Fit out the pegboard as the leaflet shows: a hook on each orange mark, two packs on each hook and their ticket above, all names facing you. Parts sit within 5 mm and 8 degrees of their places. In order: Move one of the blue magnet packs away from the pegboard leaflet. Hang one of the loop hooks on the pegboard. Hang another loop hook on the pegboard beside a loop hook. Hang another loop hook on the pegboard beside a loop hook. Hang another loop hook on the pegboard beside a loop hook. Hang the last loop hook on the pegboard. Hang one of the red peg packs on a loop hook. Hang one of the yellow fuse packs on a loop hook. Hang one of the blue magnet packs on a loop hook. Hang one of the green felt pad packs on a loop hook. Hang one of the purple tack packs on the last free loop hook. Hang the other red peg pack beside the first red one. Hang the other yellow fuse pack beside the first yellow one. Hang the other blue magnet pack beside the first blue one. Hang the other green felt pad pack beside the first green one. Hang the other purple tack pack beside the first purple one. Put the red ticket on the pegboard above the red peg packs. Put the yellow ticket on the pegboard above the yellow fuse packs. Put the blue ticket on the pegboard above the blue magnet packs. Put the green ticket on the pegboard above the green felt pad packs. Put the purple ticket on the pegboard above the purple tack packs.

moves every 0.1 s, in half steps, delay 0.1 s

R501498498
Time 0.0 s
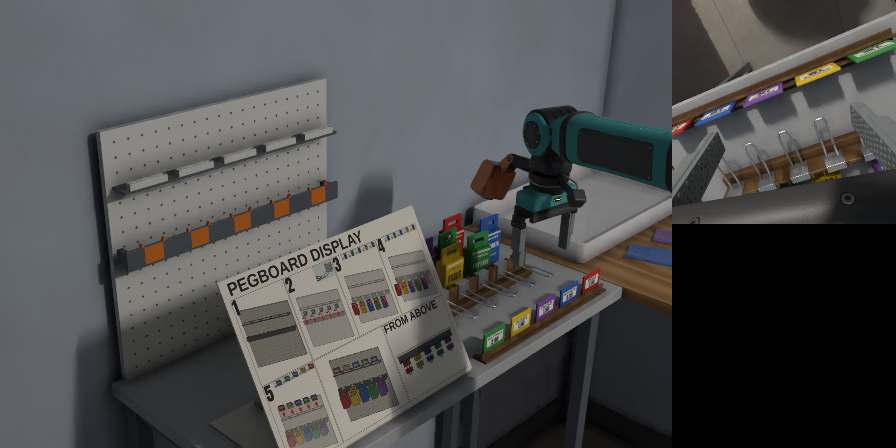C524 R597679617500600500418500443110

R501484498502500501500
R500464500503500502500
R498432499507498505500
R498400499508496506500
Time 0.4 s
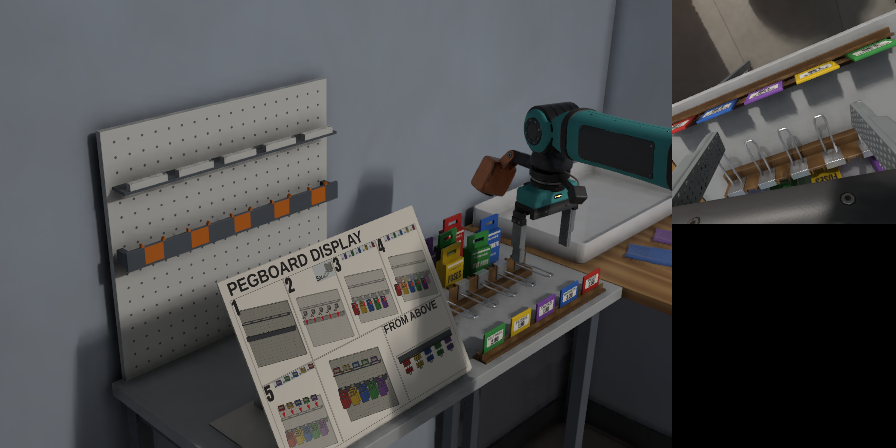C524 R597676617500600501418500443110

R498376499509496509500
R497360500510496510500
R494354498512496511500
R488352496514496511500
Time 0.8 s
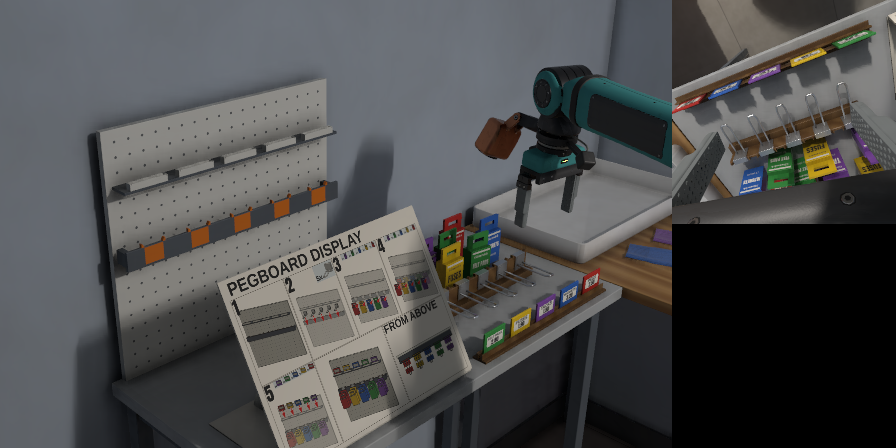C524 R596657617495600506419499441110

R474354487516494512500
R460358480517494514500
R440370468518492515500
R422382458521492518500
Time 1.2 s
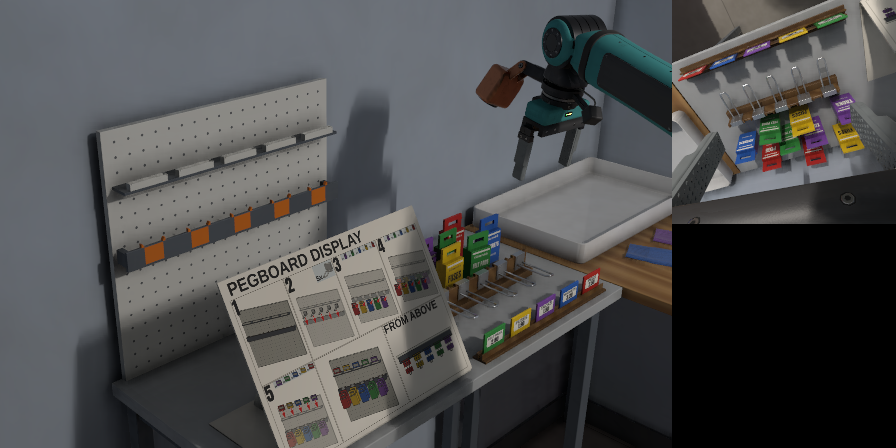C524 R592635616488598514421499439110

R406398449522492520500
R393412441523492519500
R385424437522492520500
R380432434522492521500
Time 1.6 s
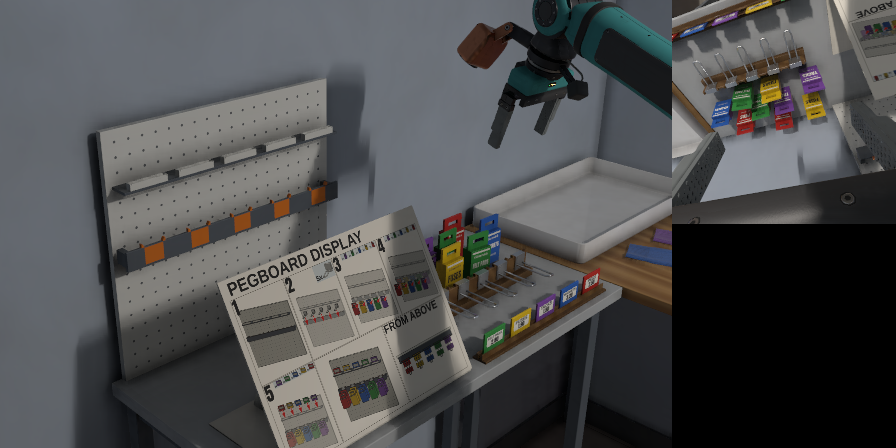C524 R578619608478594525424499435110

R379436434521492521500
R378438433522492520500
R384442436522492521500
R396448441520492520500
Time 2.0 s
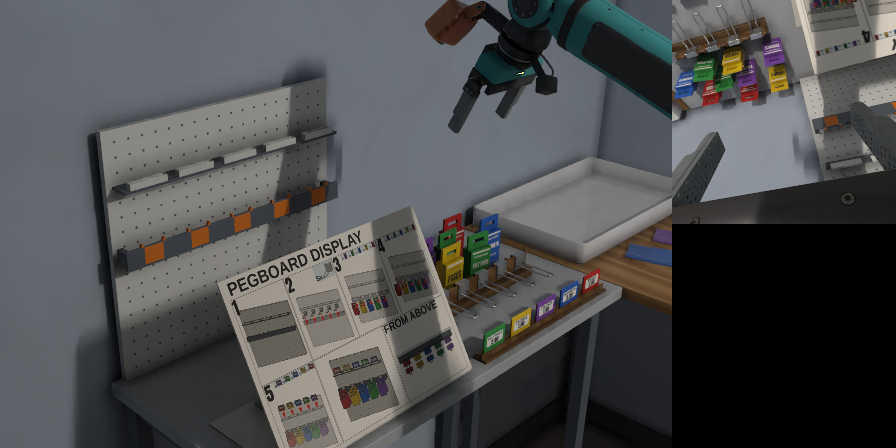C524 R561610600469589533426500433110

R416458450516494515500
R436468462512496511500
R459478475507496507500
hold
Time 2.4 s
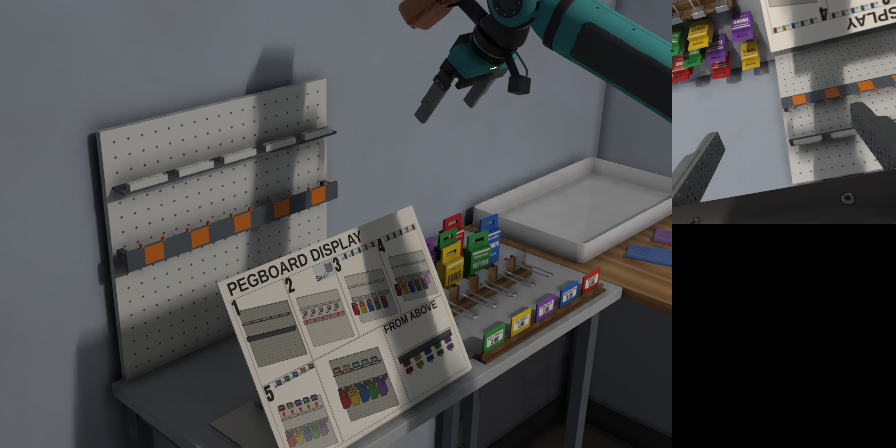C524 R546603591461582541428501430110

hold
hold
R501498497501500502500
hold
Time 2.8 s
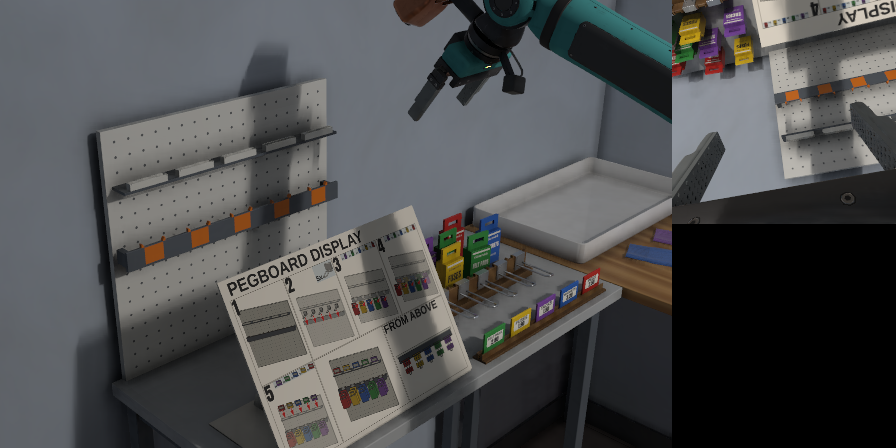C524 R544602590459581541429500429110

hold
hold
E495510
E481535
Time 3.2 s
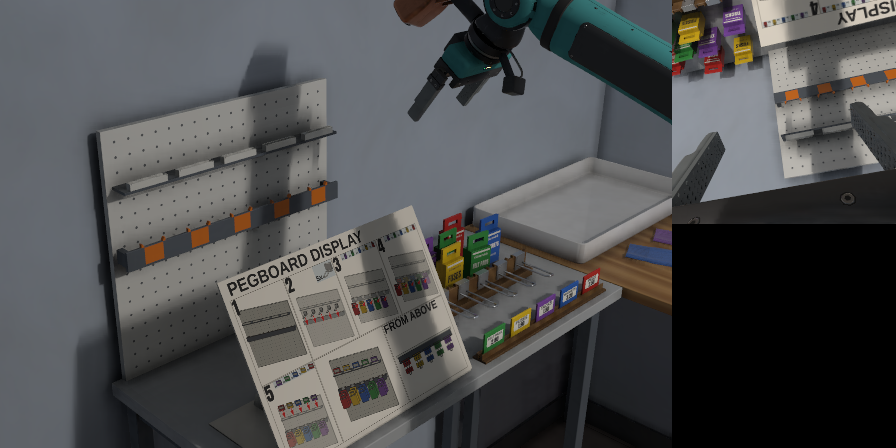C524 R543602590459581542429500429110

E463569
E447600
E438618
E439616
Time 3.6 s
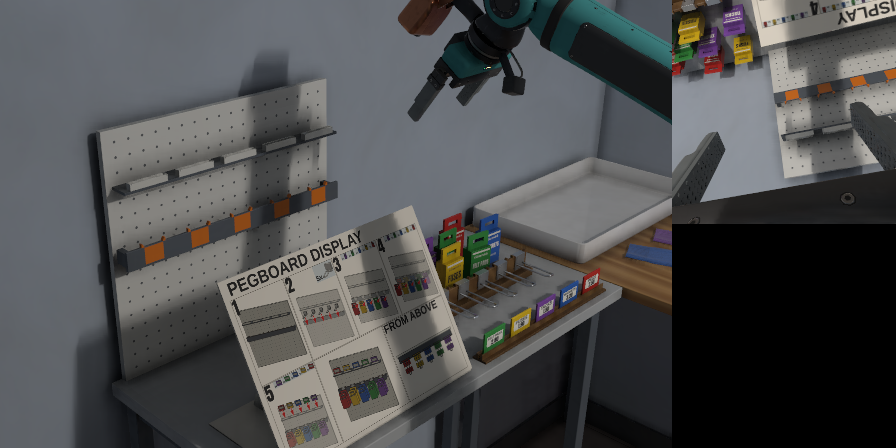C524 R543602590459581542429500429110

E449595
E468560
hold
hold
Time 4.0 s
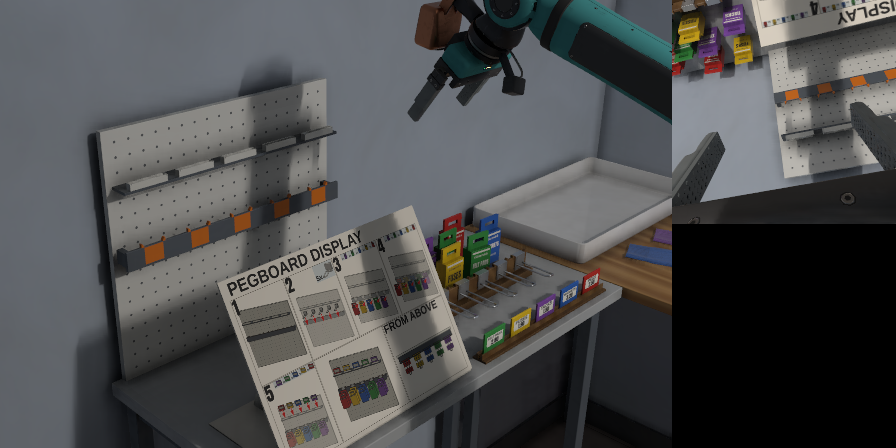C524 R543602590459581542429500429110

hold
hold
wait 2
R492508500500494497460
R482520501500486494460
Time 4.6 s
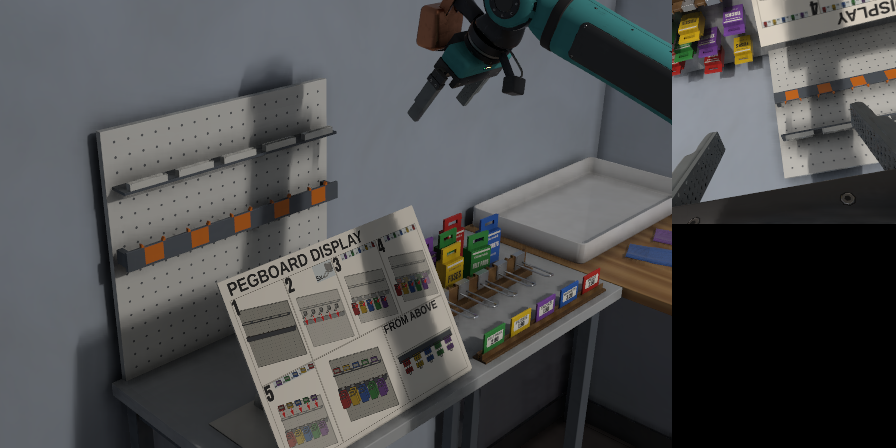C524 R543602590459581542429500429110

R466536503500474489460
R455548505499466484460
R450554504500460482461
R447556504499456480500
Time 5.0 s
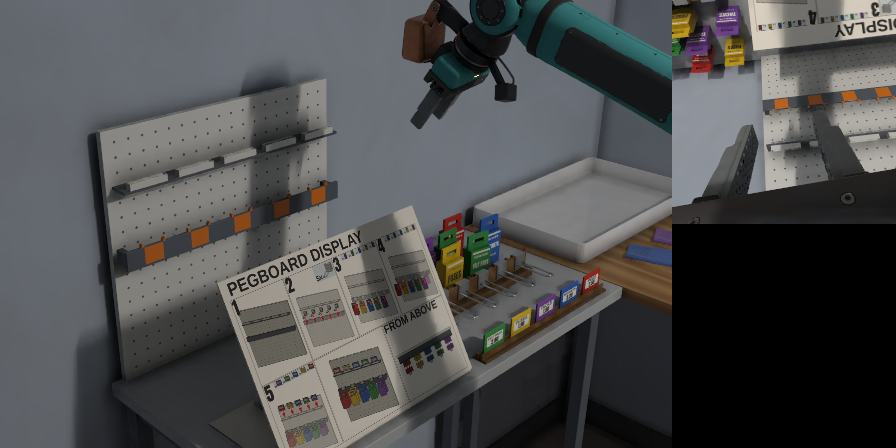C524 R538608591459583536439504421038

R451554503500454480500
R452552502499454479500
R454550502500454479500
R455550503499454478500
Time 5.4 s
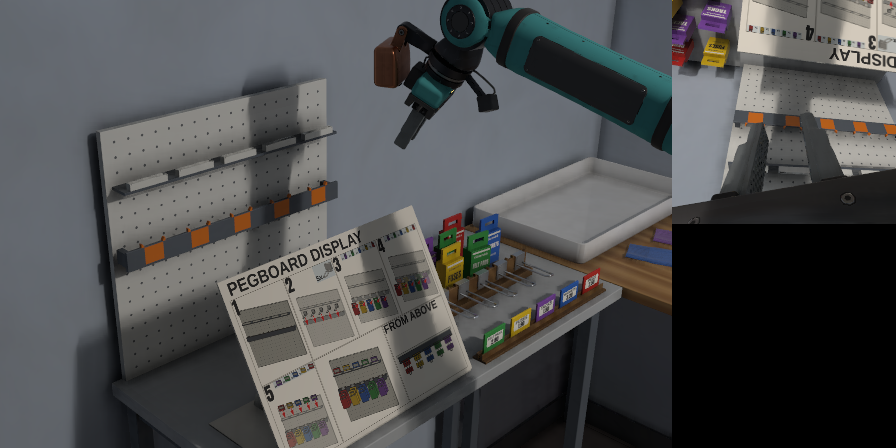C524 R531616592460587528458510410030

R458548501498454479500
R459548502500454479500
R460548503499454480500
R460548503499454480500
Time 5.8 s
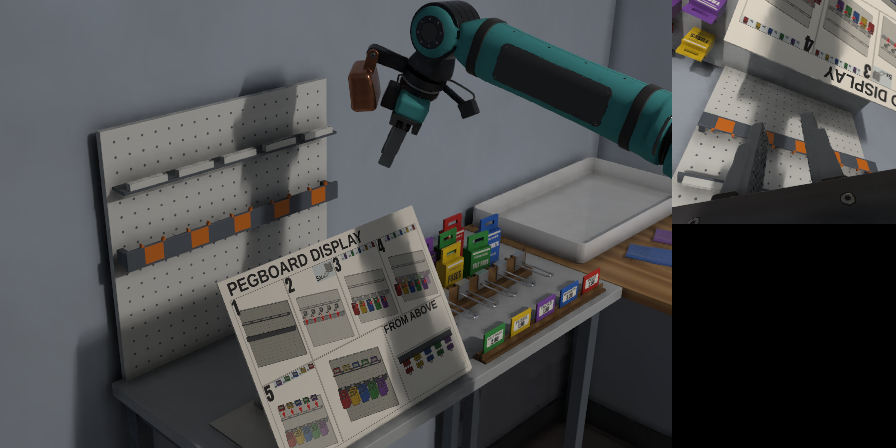C524 R523625592466592517487513402030

R460546504500454480500
R462548503499454480500
R462548503499454480500
R462548502498454480500
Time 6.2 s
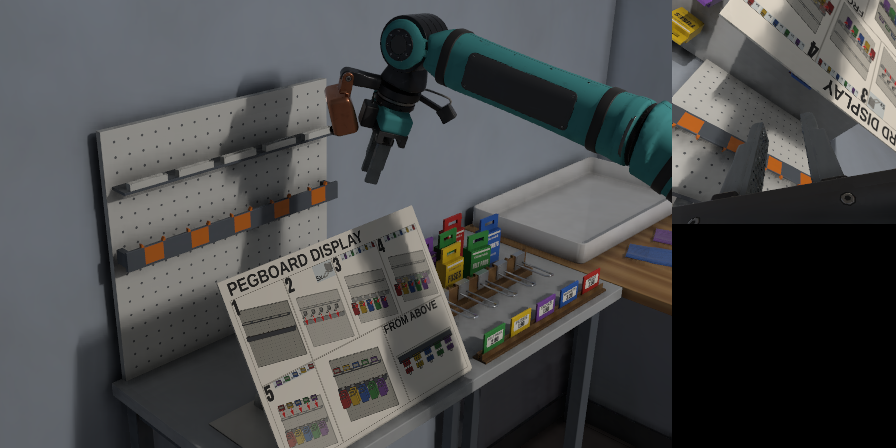C524 R517631593472596510510513401030

R461548504499454480500
R460550503499454479500
R461554503500454479500
R461556502500454478500
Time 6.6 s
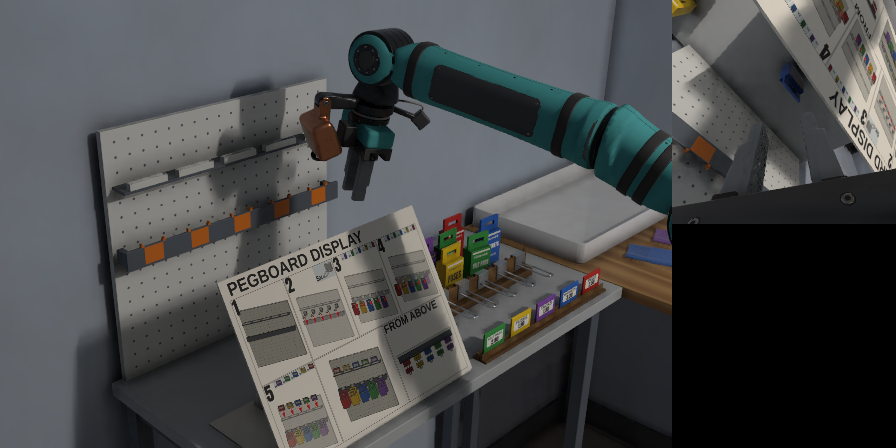C524 R510641594483598503539510408030

R460558501501454478500
R459562500500454479500
R458572499500460481500
R454582496499466484500
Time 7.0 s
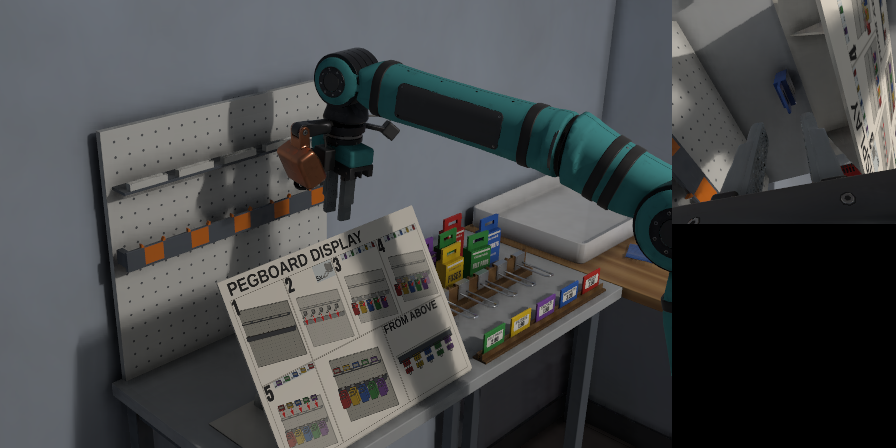C524 R503650594494600500561504421030

R452598492499478489500
R453612487500488494500
R461616482
R473606479
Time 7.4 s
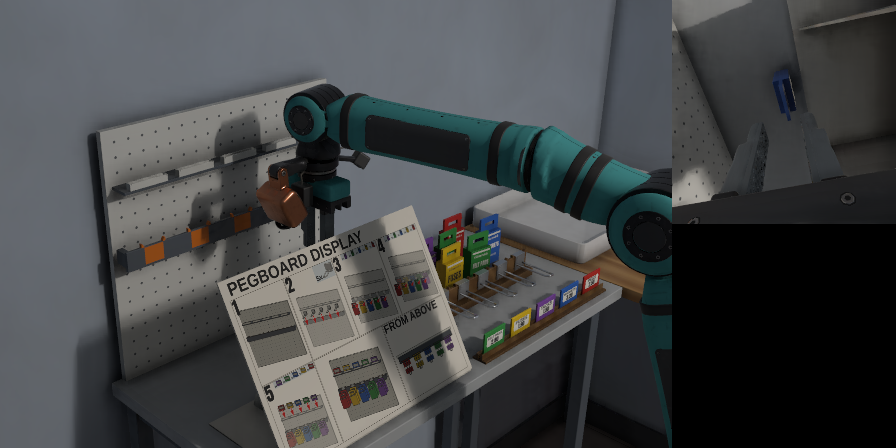C524 R495666593500600500570500429030

R486584483
R493562487
R499536493
hold
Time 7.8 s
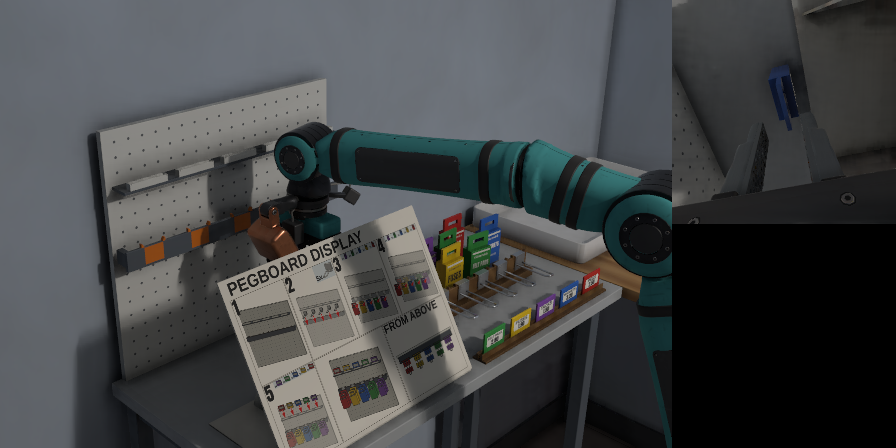C524 R492680590500600500571500429030

R501504499
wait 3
R503496500
R506494500
hold
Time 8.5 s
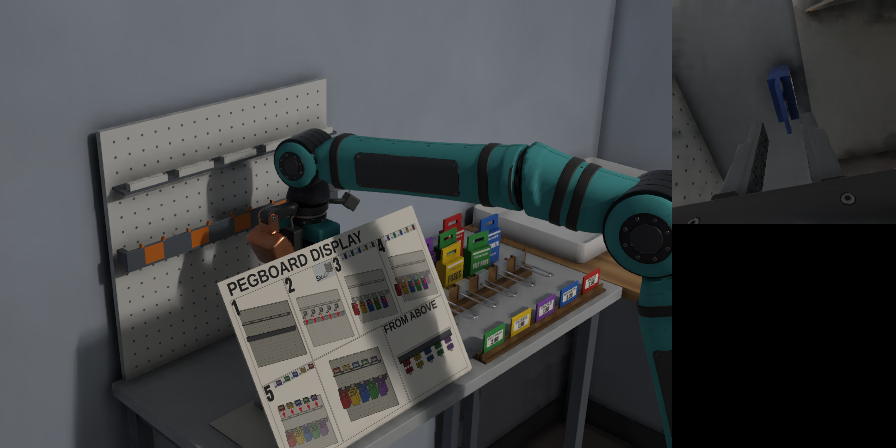C524 R492682590500600500571500429030

hold
hold
hold
R501514499
R501534499
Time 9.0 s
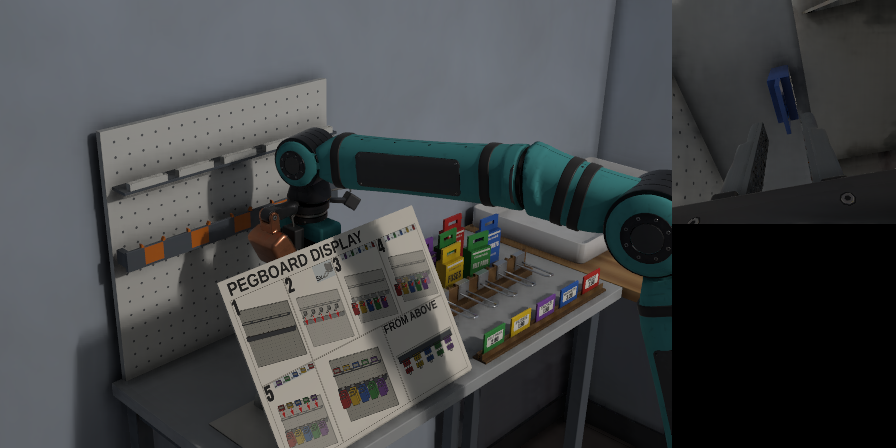C524 R492681590500600500571500429030

R503556500
R503566500
R503560500
R503548500
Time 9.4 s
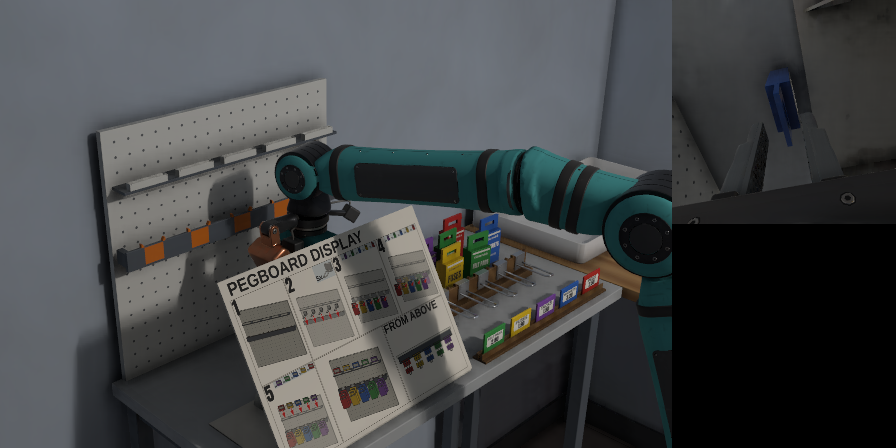C524 R492687590500600500571500429030

R503528500
R504514499
hold
hold
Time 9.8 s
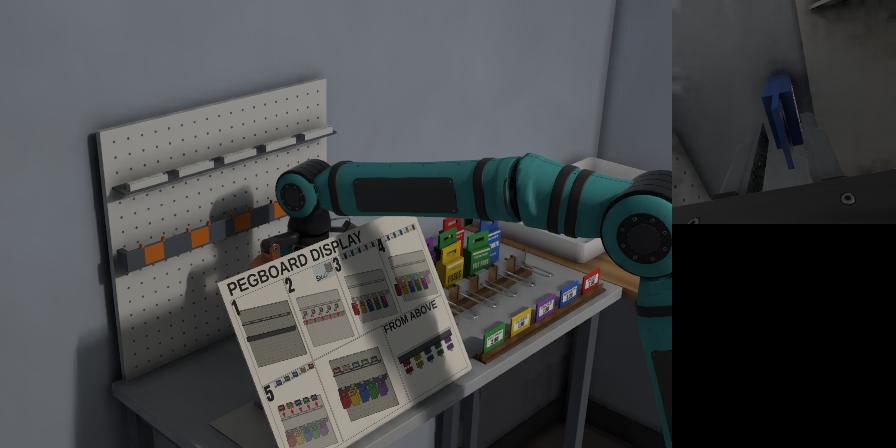C524 R492695590500600500571500429030

hold
R501496499500498500470
hold
hold
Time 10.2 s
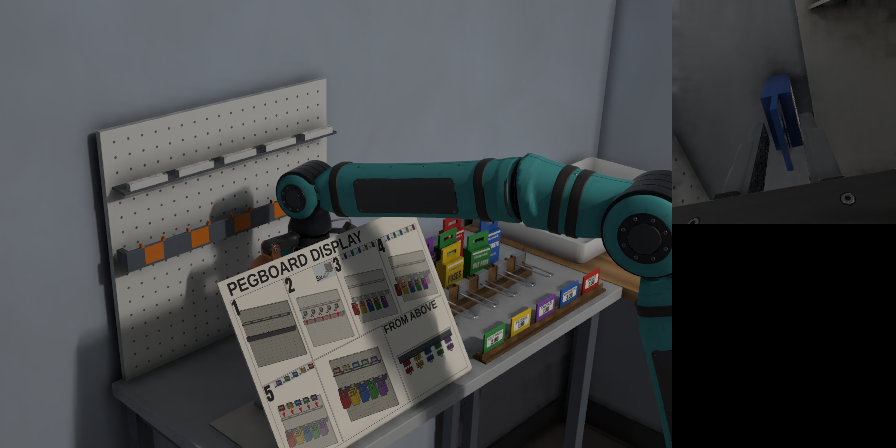C524 R492695590500600500571500429018

R503498500
R503494500
R503476500
R504454504
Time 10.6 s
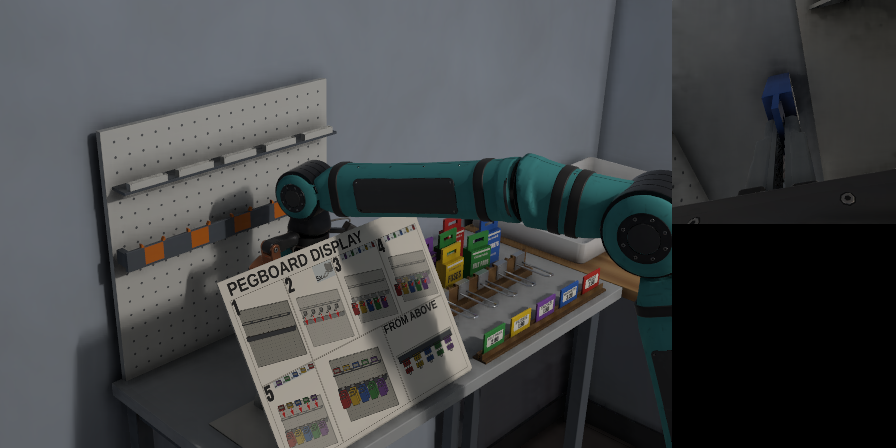C524 R492695590500600500571500430004

R513432518
R525422540
R542428571
R559440597500502500500
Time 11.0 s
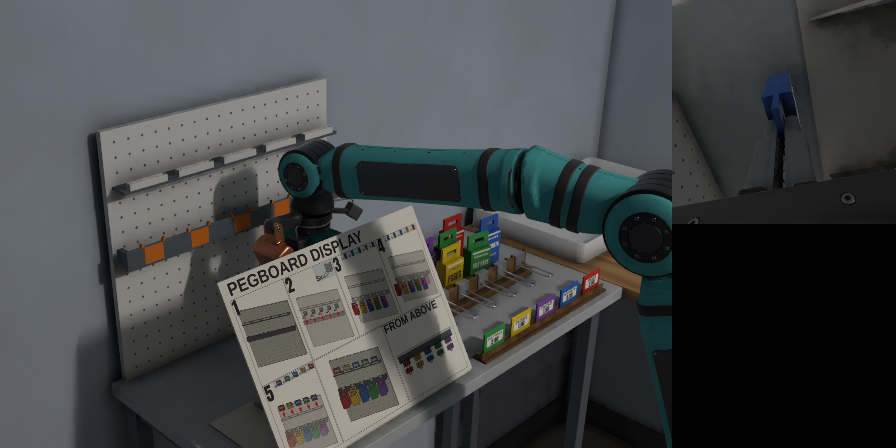C524 R493687592500600500571500430004

R573458617
R580474624500504500500
R584486628
R586494626
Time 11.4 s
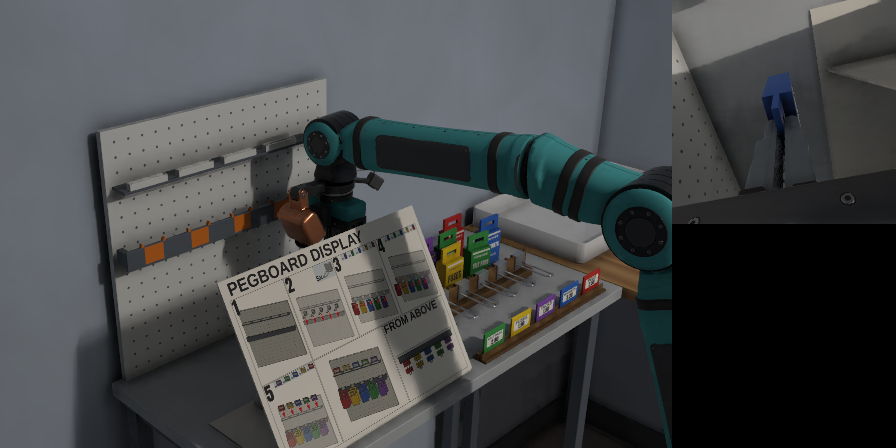C524 R505679611500600499570499429004

R591502624503502500500
R593512617
R586528601
R575540581
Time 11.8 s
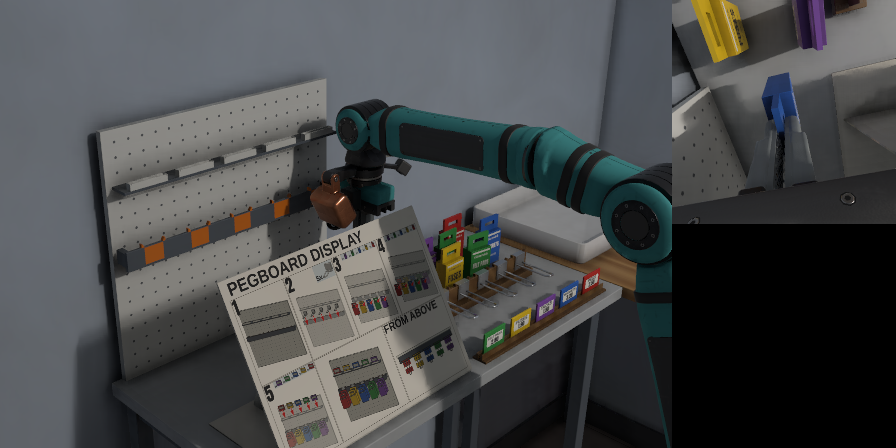C524 R518680630499600499570500428004

R553546554
R533542532
R517528514
hold
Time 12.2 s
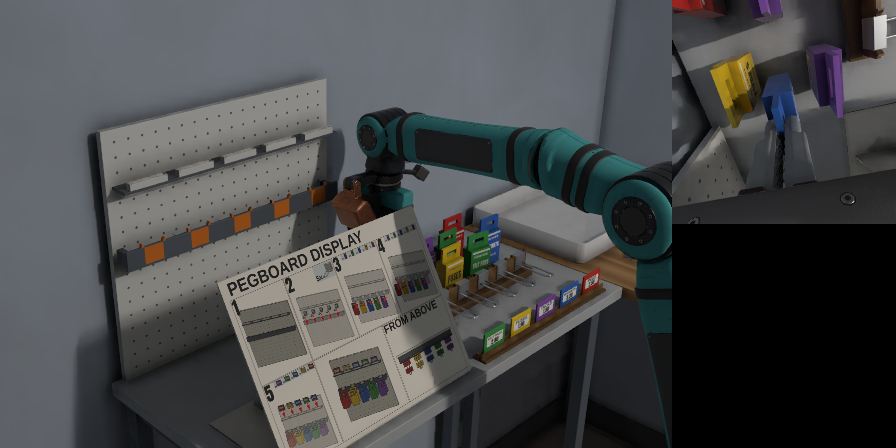C524 R526687640500600500570500428004

hold
hold
hold
R501508499
R501520499499502499500
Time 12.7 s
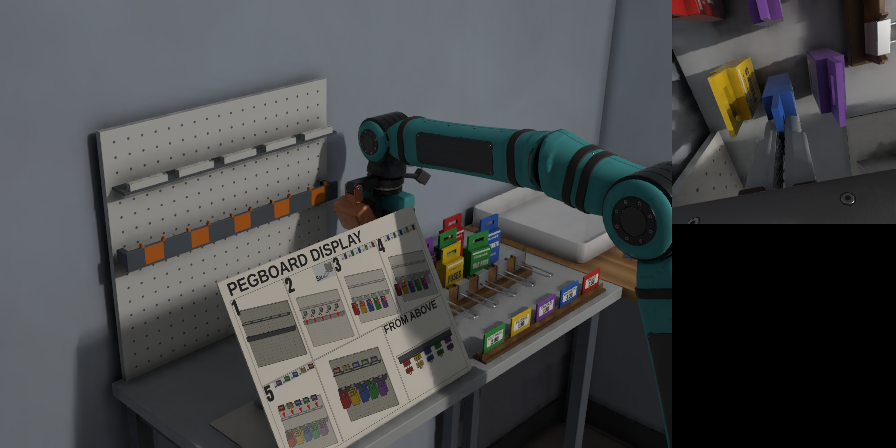C524 R527689640500600500570500428004

R503528500
R503528500
R503524497
R503518497
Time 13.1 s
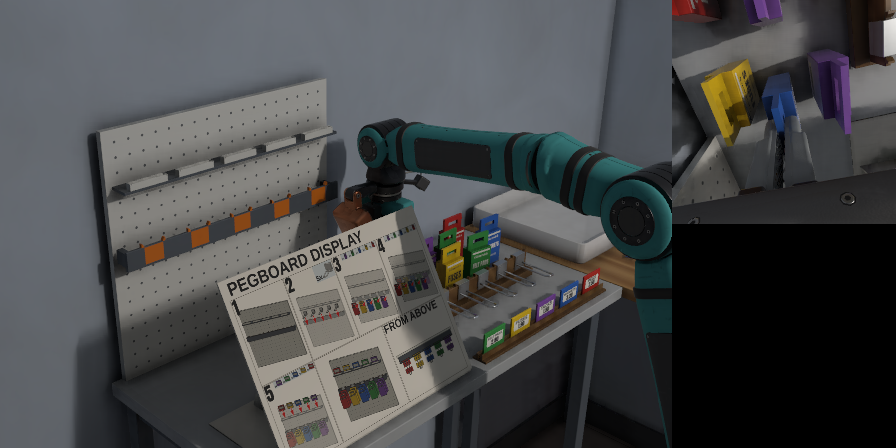C524 R527692640500600500569499428004

hold
R501504499
hold
hold
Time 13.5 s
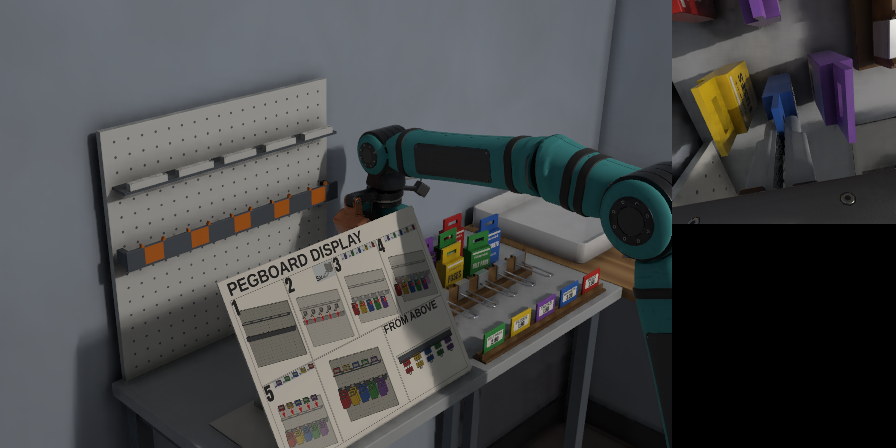C524 R527695640501600499569499428004

hold
hold
R501498499500500500540
hold
hold
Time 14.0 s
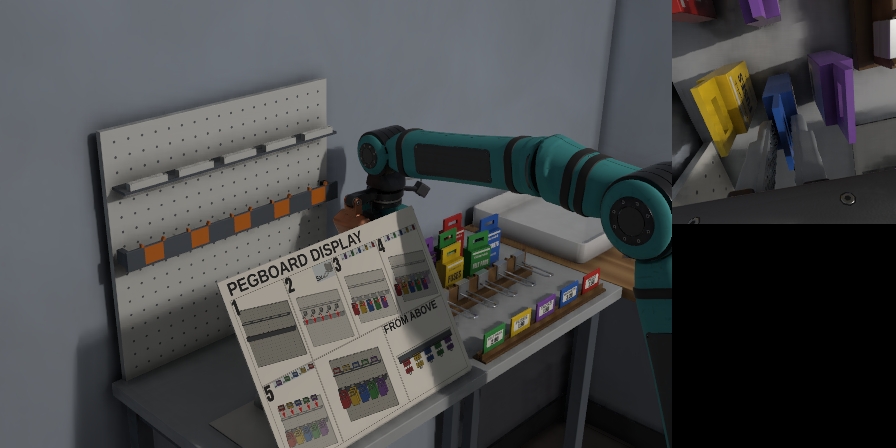C524 R527695640501600499569499428025

hold
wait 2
R501488499
R501470499
R506448497
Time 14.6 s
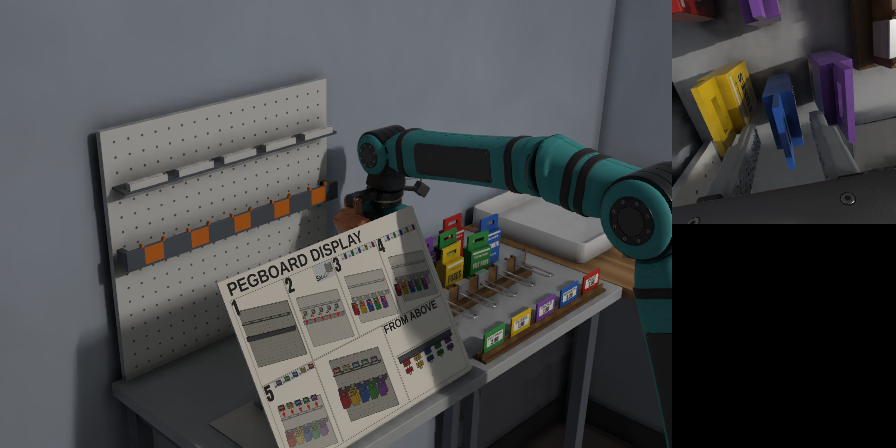C524 R527695640501600499569499428044

R515432493
R532432484500502500500
R550446473501504501500
R561466467502512504500
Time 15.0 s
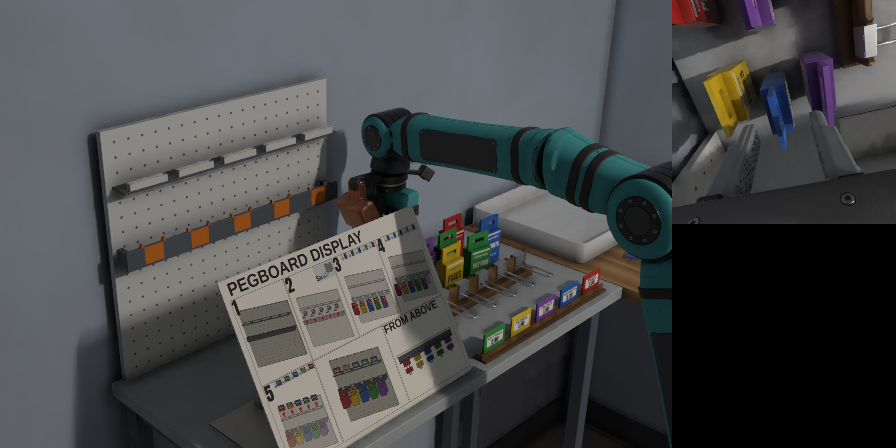C524 R530685638500600500569499427044

R561482467500524508500
R555494469499534513500
R550500472500540516500
R545504474501544516500
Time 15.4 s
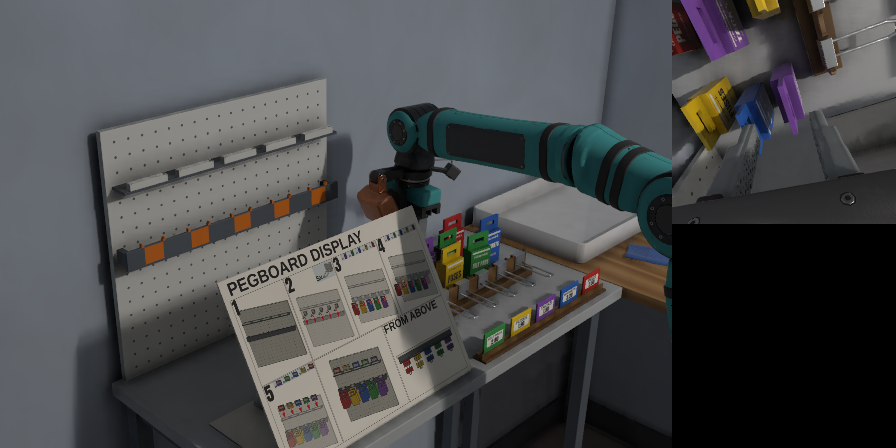C524 R538683634497600500561502421044

R544504475500546517500
R539506474501546517500
R538506475501546516500
R536506477501546518500
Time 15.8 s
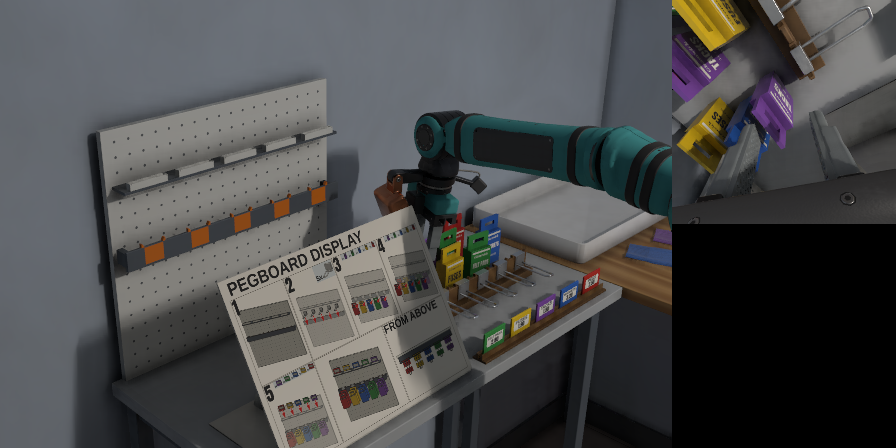C524 R545684630487599503537507407044

R536508477500546517500
R534508477501546517500
R534508475500546516500
R534508475502546516500
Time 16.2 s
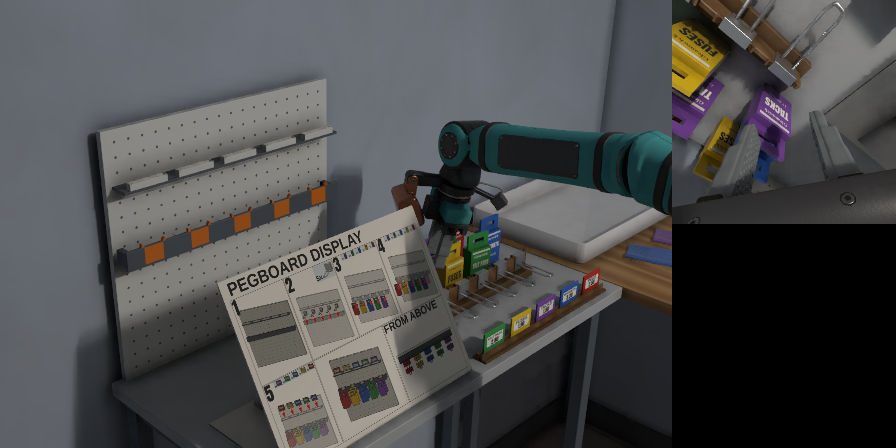C524 R550685626479598507512510401044

R534508475500548518500
R533508475502548518500
R533510474501546518500
R531510472502546516500
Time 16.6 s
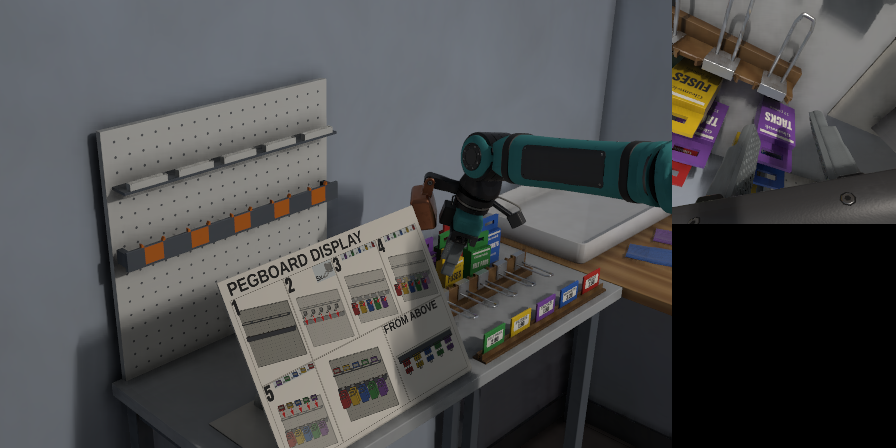C524 R555687623473595514485510402044

R531512472501546516500
R532514471500546516500
R533514473502546518500
R533518474500546517500
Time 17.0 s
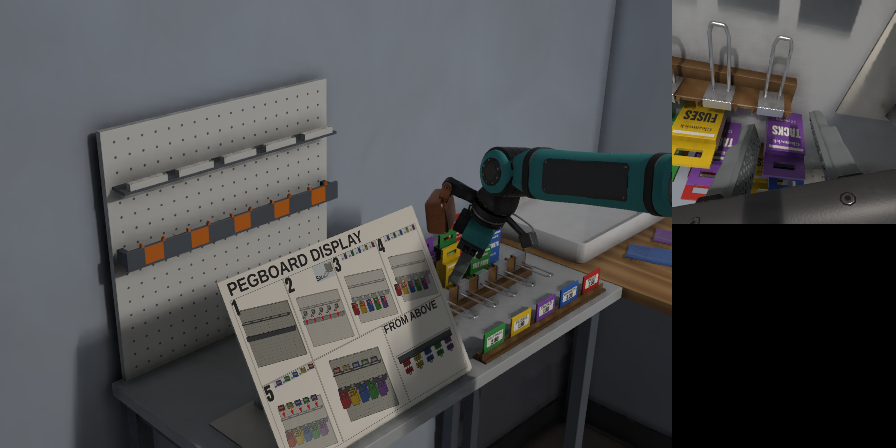C524 R560689619469593521460507409044

R532520474501546517500
R530524476502544515500
R528526480501540513500
R523522483501532512500
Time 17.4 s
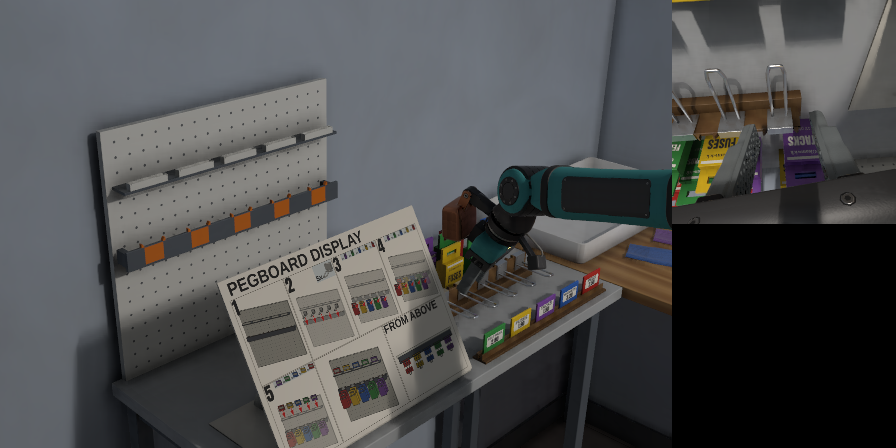C524 R565693615466589530439503421044

R518520488500524510500
R513514491501516507500
hold
hold
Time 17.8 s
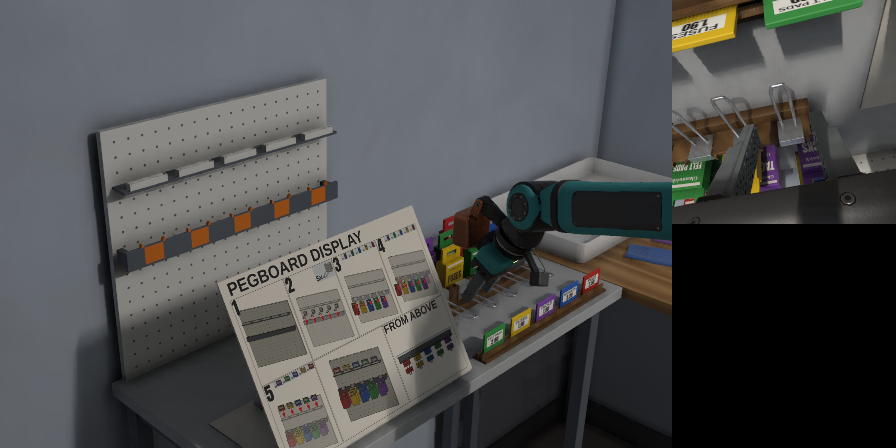C524 R568696613466587535429500430044

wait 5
R499498499
hold
hold
hold
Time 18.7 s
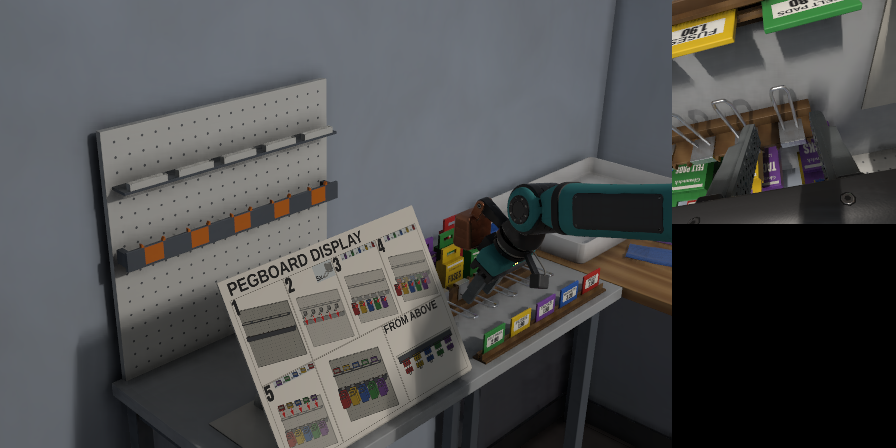C524 R568697613466587535428500431044

hold
R496516504
R487534513
R481554520
R476564524
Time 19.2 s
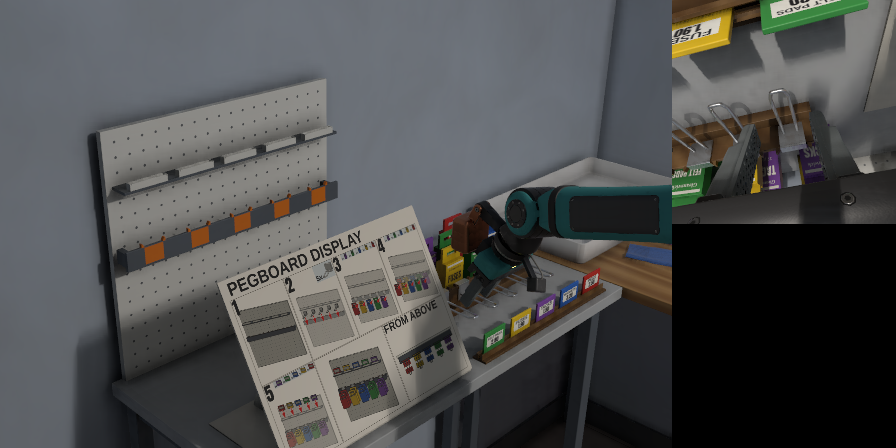C524 R567700614466587535428500431044

R478560523
R482548519
R490530510
hold
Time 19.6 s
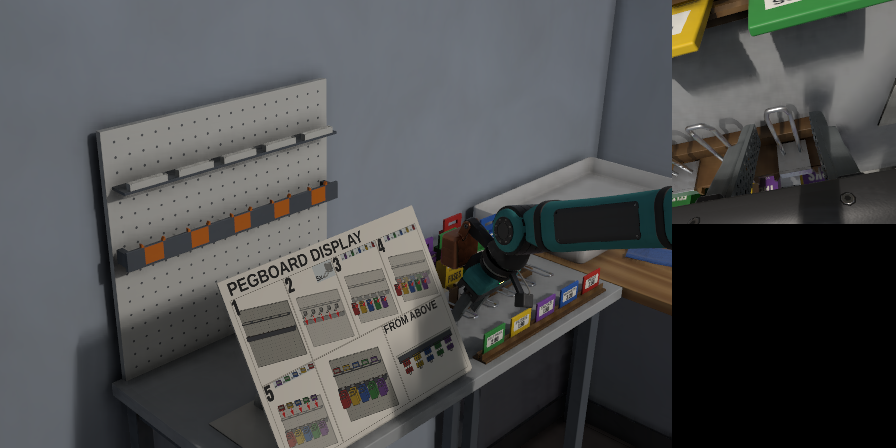C524 R563709618466587535428500431044

hold
hold
R500498500
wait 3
R501498499500500500467
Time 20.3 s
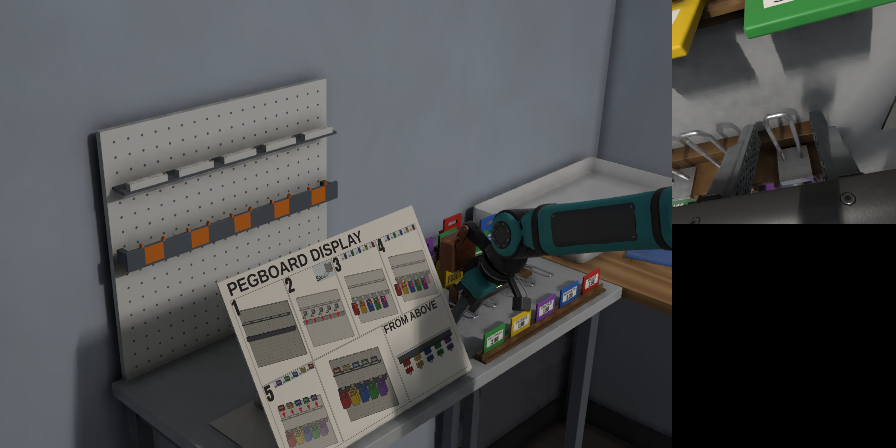C524 R563710618466587535428500431044

hold
hold
hold
hold
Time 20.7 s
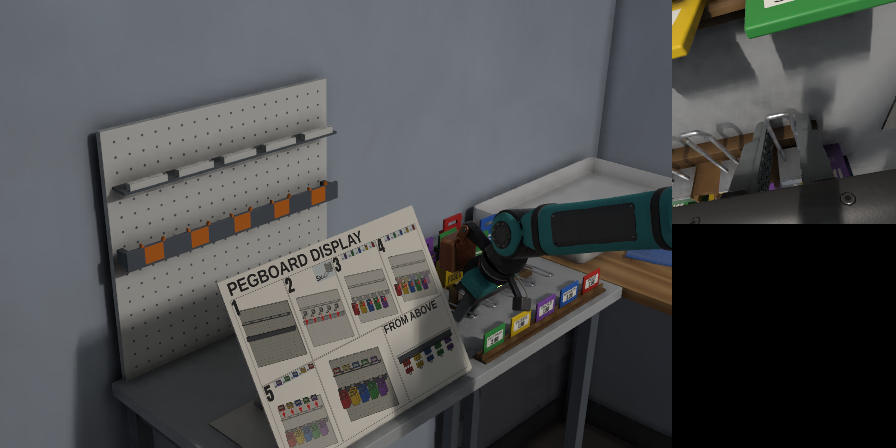C524 R563710618466587535428500431021

hold
R501486499
R501468499
R501446499
R500428497
R500410492
